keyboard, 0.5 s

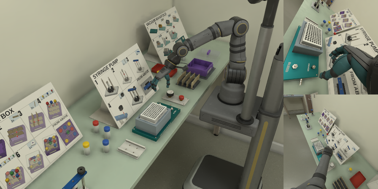R 94 836 1295, 0 100 1, -92 0 -39, 59, tips 12 3 105, 18 75 105, 4 75 105. Base. Camera 974, 0 56 83, 100 1 0

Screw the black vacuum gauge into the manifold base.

> d44 f44 w73 k1 q36 x2 thumb 0 1 0
